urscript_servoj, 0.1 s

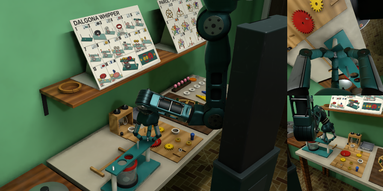R joints -39 -13 118 -41 -101 -101, 296 86 931, 0 0 -100, -64 77 0, 9, tips 0 -13 136, 11 6 136, -11 6 136. Torso joints 832. Base. Camera -525 797 1698, 68 -57 -45, -64 -77 0
servoj([-0.6869, -0.2230, 2.0636, -0.7148, -1.7702, -1.7541])
rq_move(239)
set_thumb([0.000, -0.013, 0.136])
set_index([0.011, 0.006, 0.136])
set_middle([-0.011, 0.006, 0.136])
set_torso([0.832])
set_base([0.000, 0.000, 0.0000])

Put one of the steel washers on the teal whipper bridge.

servoj([-0.6869, -0.2250, 2.0457, -0.7123, -1.7549, -1.7409])
rq_move(255)
set_thumb([0.000, -0.011, 0.134])
set_index([0.009, 0.004, 0.134])
set_middle([-0.008, 0.004, 0.134])
set_base([0.000, 0.000, 0.0001])
